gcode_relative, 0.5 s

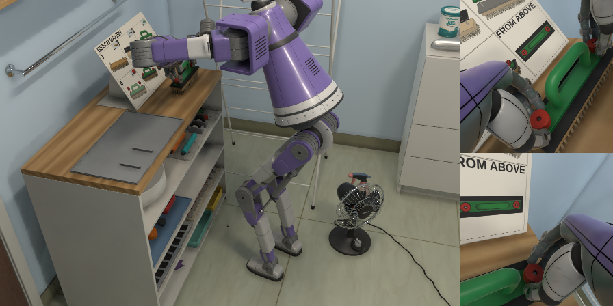R 533 -126 69, 9 15 -99, 85 -52 0, 24, tips 13 28 124, 24 67 125, 6 67 125, -10 40 62. L 490 31 68, -5 -16 -99, -96 27 0, 24, tips 16 -28 124, 24 -68 125, 6 -67 125, -10 -41 62. Base. Camera -819 1501 1081, 47 -66 -59, -83 -56 -3

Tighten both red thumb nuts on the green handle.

T1 G91 G1 X-1.2 Y-1.8 Z-0.4 A0.0 B0.1 C53.1 S35.4
T1 M100 (thumb) 2.2 -5.8 0.0
T1 M100 (index) 0.1 4.9 0.1
T1 M100 (middle) 0.0 3.7 0.0
T1 M100 (ring) 0.0 0.0 2.9
T2 G91 G1 X-1.3 Y-1.7 Z-0.4 A-0.1 B0.0 C53.3 S35.5
T2 M100 (thumb) -1.0 4.7 0.2
T2 M100 (index) -1.0 -4.3 -0.1
T2 M100 (middle) 0.0 -2.7 0.0
T2 M100 (ring) 0.0 -0.2 3.7
